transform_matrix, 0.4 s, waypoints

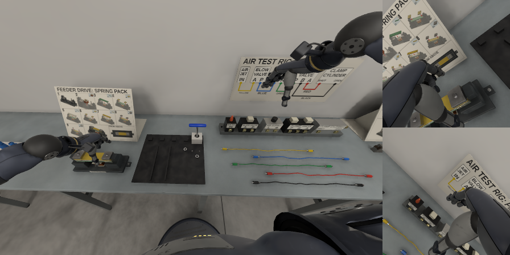R 467 -380 357, 0 0 -100, 100 0 0, 96, tips 15 -12 123, 21 106 124, 4 106 125, -13 107 122, -28 104 102. L 493 320 122, 0 -1 -100, -98 21 0, 69, tips 15 12 123, 15 -101 125, 7 -43 74, -10 -40 66, -21 -40 59. Base. Camera 127 -14 621, 65 -12 -75, -18 -98 0
right matrix: -0.001 1.000 -0.001 0.467 1.000 0.001 0.000 -0.380 0.000 -0.001 -1.000 0.357; gripper: 0.096; thumb: 0.015 -0.012 0.123; index: 0.021 0.106 0.124; middle: 0.004 0.106 0.125; ring: -0.013 0.107 0.122; little: -0.028 0.104 0.102
left matrix: -0.205 -0.979 0.002 0.493 -0.979 0.205 -0.012 0.320 0.012 -0.005 -1.000 0.122; gripper: 0.069; thumb: 0.015 0.012 0.123; index: 0.015 -0.101 0.125; middle: 0.007 -0.043 0.074; ring: -0.010 -0.040 0.066; little: -0.021 -0.040 0.059
base: 0.000 0.000 0.000

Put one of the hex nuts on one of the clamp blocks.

left matrix: -0.171 -0.985 0.003 0.495 -0.985 0.171 -0.014 0.266 0.013 -0.005 -1.000 0.111; gripper: 0.042; thumb: 0.015 -0.009 0.116; index: 0.015 -0.084 0.117; middle: 0.007 -0.043 0.073
